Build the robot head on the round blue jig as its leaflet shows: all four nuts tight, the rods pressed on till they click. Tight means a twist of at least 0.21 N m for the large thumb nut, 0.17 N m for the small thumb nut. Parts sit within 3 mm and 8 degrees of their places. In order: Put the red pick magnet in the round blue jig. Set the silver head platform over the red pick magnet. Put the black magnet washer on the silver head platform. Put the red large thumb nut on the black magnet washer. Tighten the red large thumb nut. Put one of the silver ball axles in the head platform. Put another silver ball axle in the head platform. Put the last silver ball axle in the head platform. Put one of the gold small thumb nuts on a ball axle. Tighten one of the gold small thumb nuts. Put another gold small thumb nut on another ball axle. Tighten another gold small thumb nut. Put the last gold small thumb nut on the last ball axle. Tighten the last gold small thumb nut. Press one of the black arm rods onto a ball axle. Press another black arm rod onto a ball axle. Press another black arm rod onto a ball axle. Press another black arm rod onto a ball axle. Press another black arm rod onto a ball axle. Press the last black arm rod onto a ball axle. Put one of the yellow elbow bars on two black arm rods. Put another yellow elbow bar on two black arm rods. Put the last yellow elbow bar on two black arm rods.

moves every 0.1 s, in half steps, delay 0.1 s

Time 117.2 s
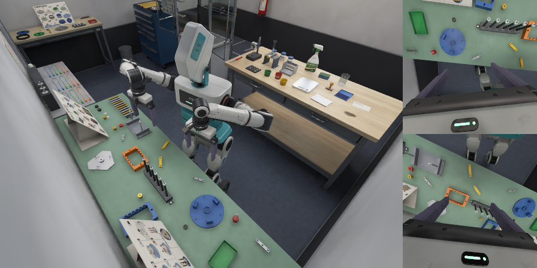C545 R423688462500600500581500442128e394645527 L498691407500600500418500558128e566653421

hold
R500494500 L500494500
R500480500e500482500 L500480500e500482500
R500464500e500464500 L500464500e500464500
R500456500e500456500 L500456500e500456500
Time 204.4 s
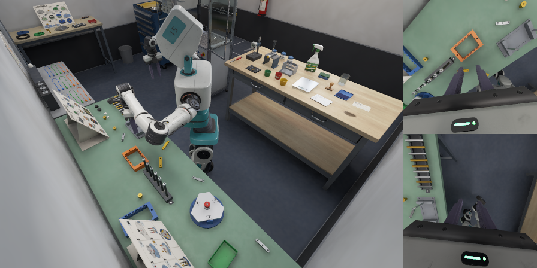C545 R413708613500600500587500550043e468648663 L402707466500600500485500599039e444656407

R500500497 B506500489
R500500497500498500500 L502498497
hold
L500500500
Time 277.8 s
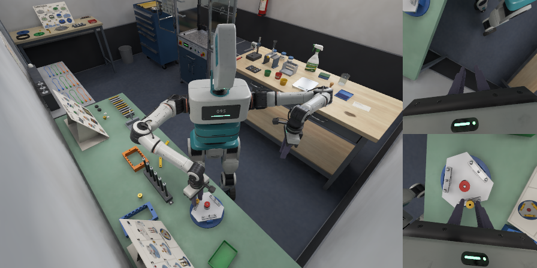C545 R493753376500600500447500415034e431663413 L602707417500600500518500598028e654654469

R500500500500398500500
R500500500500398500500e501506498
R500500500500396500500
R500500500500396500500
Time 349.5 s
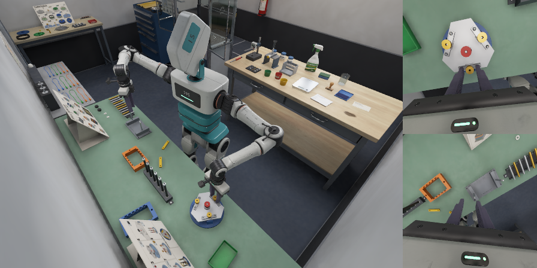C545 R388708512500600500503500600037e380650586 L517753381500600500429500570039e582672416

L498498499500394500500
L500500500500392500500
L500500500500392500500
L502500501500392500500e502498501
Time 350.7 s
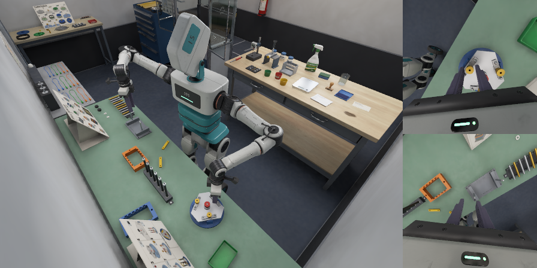C545 R388708512500600500503500600037e380651586 L517753381500600500520500402034e581672416

L500500500499392502500e502496501
L500500500500392500500
L500500500500392500500
L500502500500392500500
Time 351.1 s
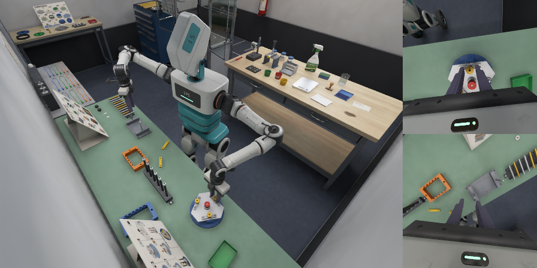C545 R388708512500600500503500600037e380650586 L517753381500600500580500439034e582672416

L500500500500392500500
L500500500500392500500
L500500500500392500500e502496501
L500500500500392500500
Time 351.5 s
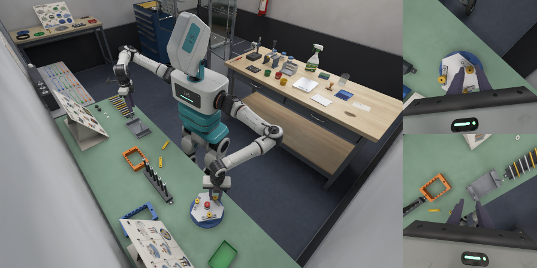C545 R388708512500600500503500600037e380650586 L517753381500600500596500527034e582672416

L498498499500392500500
L500500500500392500500
L500500500500392500500e502498501
L500500500500392500500
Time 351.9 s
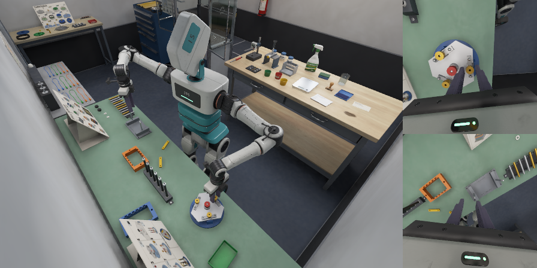C545 R388708512500600500503500600037e380650586 L517753381500600500555500583034e582672416

L500500500500392500500
L500502500500398500466
L500500500500436500500e497494500
L500500500500484500500
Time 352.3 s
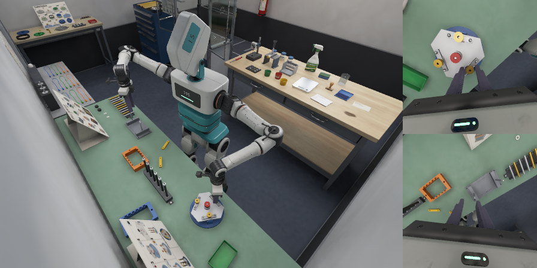C545 R388708512500600500503500600037e380651586 L517753381500600500490500600034e581671416

L500498500500542500500
L500500500500586500500
L500500500500604500500
L500500500500608500500
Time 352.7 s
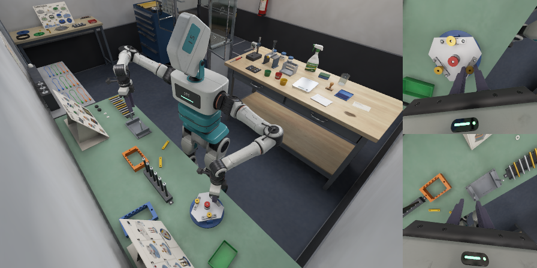C545 R388708512500600500503500600037e380651586 L517753381500600500541500591024e582672416

L500500500500610500500e500496500
L500500500500610500500
L500500500498608499500
L500500500498608499500
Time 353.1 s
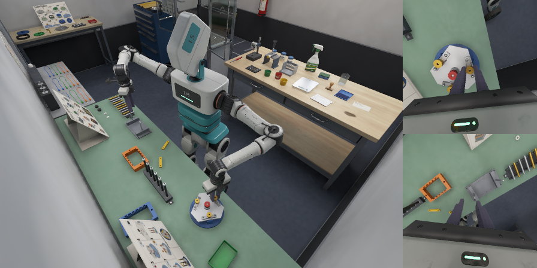C545 R388708512500600500503500600037e380650586 L517753381500600500595500532024e582672416

L500500500500608500500
L500500500500608500500e502498501
L500500500500608500500
L500500500500610500500
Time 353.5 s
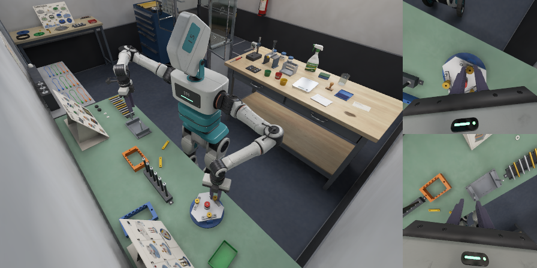C545 R388708512500600500503500600037e380650586 L517753381500600500588500453024e582672416

L500500500500610500500
L500500500498608499500e496496499
L500500500498608499500
L500500500498608499500
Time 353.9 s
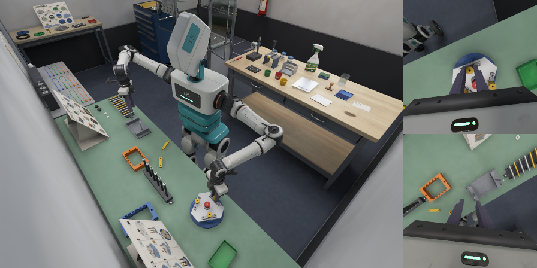C545 R388708512500600500503500600037e380651586 L517753381500600500525500403024e582672416

L500500500500608500500
L500500500500610500500
L500500500498610499500e502496501
L500500500498608499500
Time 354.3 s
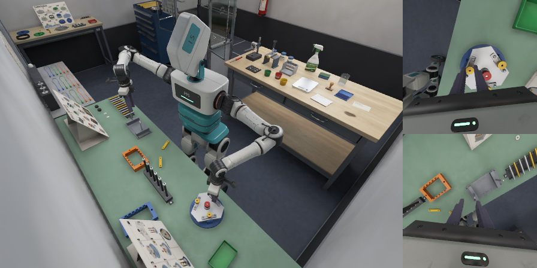C545 R388708512500600500503500600037e380651586 L517753381500600500446500416024e582672416

L500500500500608500500
L500500500500608500500
L500500500500608500500
L500500500500608500500e500498500
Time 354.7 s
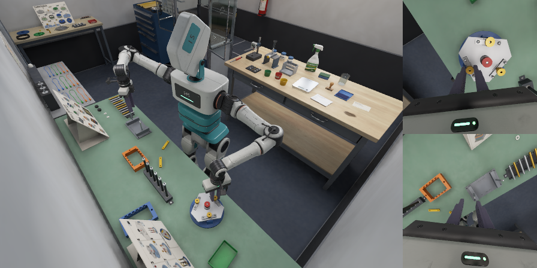C545 R388708512500600500503500600037e380651586 L517753381500600500402500482024e582672416

L500500500500608500500
L500500500498610499500
L500500500498610499500
L500500500498600499500e496496499
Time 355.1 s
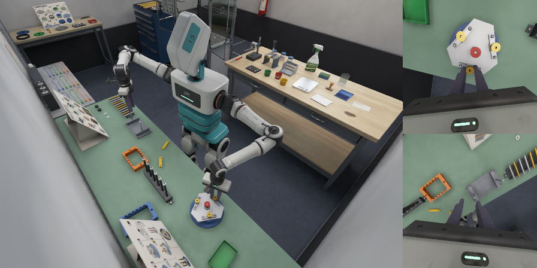C545 R388708512500600500503500600037e380650586 L517753381500600500420500560024e582673416

L500500500500562500500
L500500500500522500500
hold
hold
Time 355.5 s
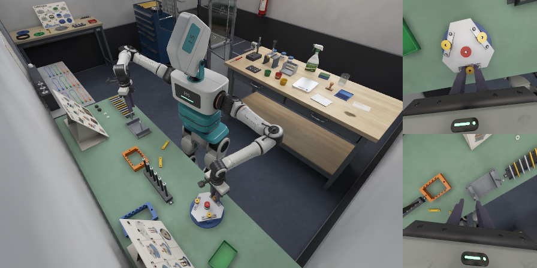C545 R388708512500600500503500600037e380651586 L517753381499600500440500580024e582672416

L500500500500500500515
L500500500500492500510
L500500500500452500500
L500500500500412500500
L500500500500396500500
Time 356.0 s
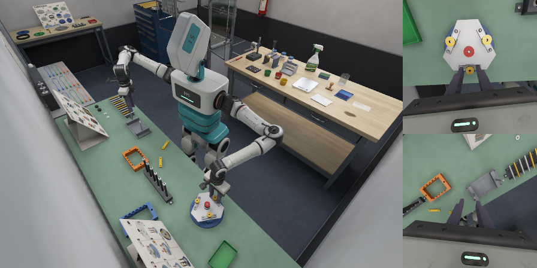C545 R388708512500600500503500600037e380651586 L517753381500600500416500554035e582672416

L500500500500392500500
L500500500500392500500e500496500
L500500500500392500500
L500500500500392500500
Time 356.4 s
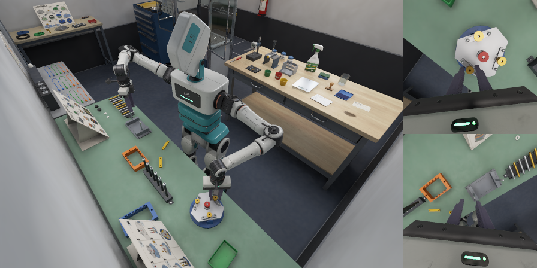C545 R388708512500600500503500600037e380650586 L517753381500600500403500476034e582672416

L502502501502392501500
L500500500500392503500e499496502
L500500500500392500500
L498498499500392500500
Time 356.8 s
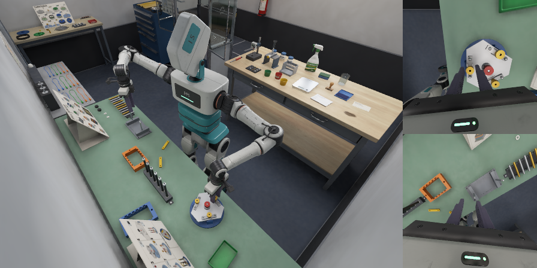C545 R388708512500600500503500600037e380651586 L517753381500600500451500413034e581672416

L500500500500392500500
L503500500500390500500
L500500500500390500500
L500500500500392500500e500496500
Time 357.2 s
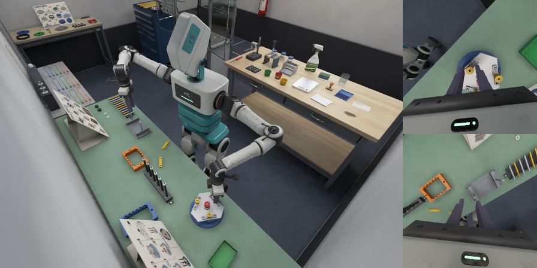C545 R388708512500600500503500600037e380651586 L517753381500600500531500405034e581672416

L500500500499392502500
L500500500499392502500
L500500500500392500500
L498500499500392500500e500496500
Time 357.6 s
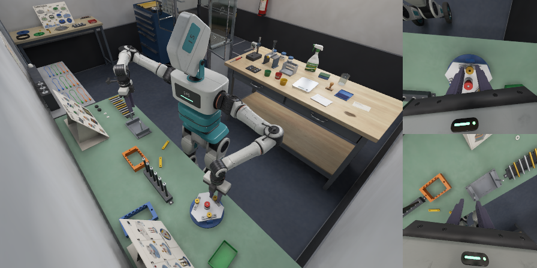C545 R388708512500600500503500600037e380650586 L517753381500600500591500458034e582672416

L500500500500392500500
L500500500500392500500
L500500500500392500500
L500500500500392500500e502498501
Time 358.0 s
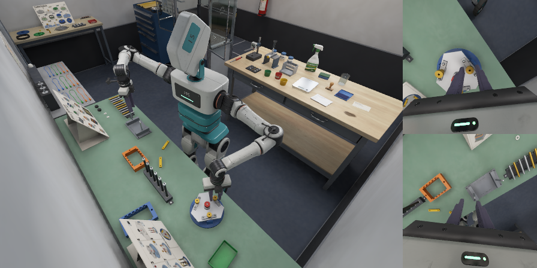C545 R388708512500600500503500600037e380650586 L517753380500600500593500537034e582672416

L500500500500392500500
L500500500500392500500
L500500500500392500500
L500500500500392500500e497494500
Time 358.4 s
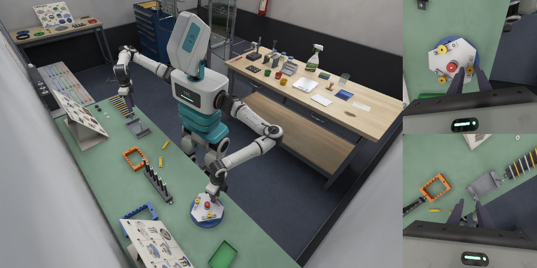C545 R388708512500600500503500600037e380650586 L517753380500600500536500593034e582672416

L500500500500400500466
L500498500500436500500
L502500501500484500500
L500502500500542500500
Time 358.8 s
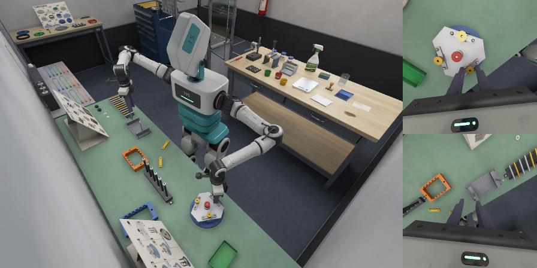C545 R388708512500600500503500600037e380651586 L517753381500600500490500600028e581671416

L500500500500586500500
L500500500500604500500
L500500500500608500500e502498501
L500500500500610500500
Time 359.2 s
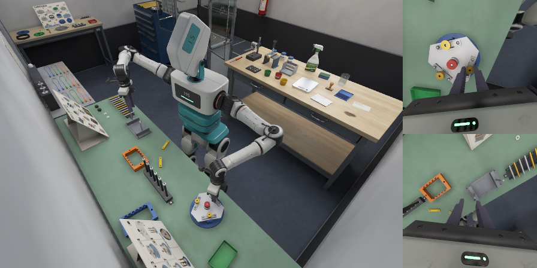C545 R388708512500600500503500600037e380651586 L517753380500600500566500575024e582672416

L500500500500610500500
L500500500500608500500
L500500500500608500500e500498500
L500502500500608500500
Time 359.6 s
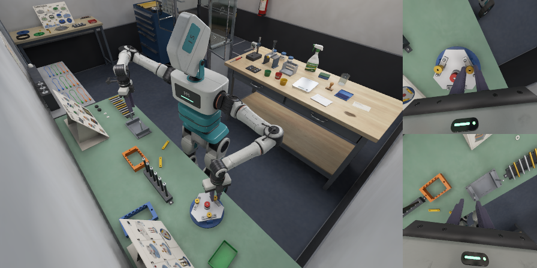C545 R388708512500600500503500600037e380650586 L517753380499600500599501513024e582672416

L500502500498608499500
L500502500498610499500
L502502501500610500500e497494500
L502502501501608498500
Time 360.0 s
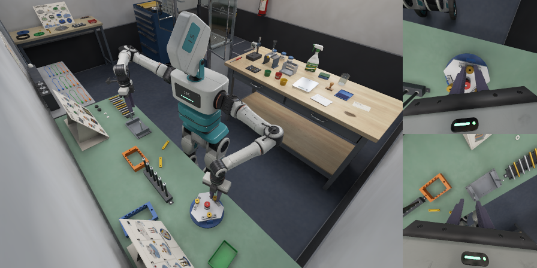C545 R388708512500600500503500600037e380650586 L517753380499600500576501436024e582672416

L502502501500608497500
L502502501498610499500
L502502501500610500500
L502502501498608499500
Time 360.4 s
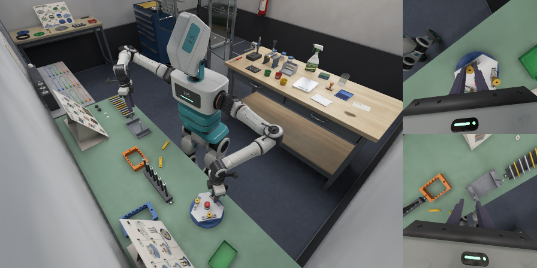C545 R388708512500600500503500600037e380651586 L517753381499600500505500400024e582672416

L503502500498608499500
L501502498500608500500e500498500
L501502498498608499500
L501502498498610499500
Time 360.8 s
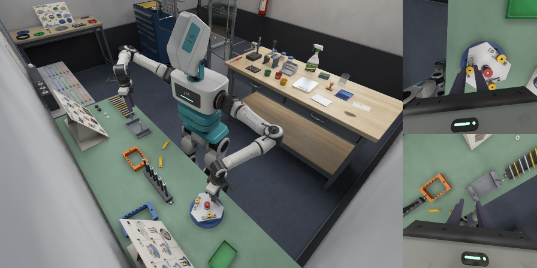C545 R388708512500600500503500600037e380650586 L517753381499600500430500428024e582672416

L501502498498610499500
L501502498498608499500e496496499
L501502498498608499500
L501502498498608499500
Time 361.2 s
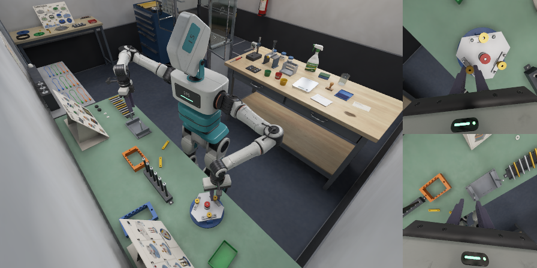C545 R388708512500600500503500600037e380651586 L517753381499600500400499503024e582672416

L501502498498608499500
L501502498498610499500
L501502498498602499500
L500502500498562499500e494494498
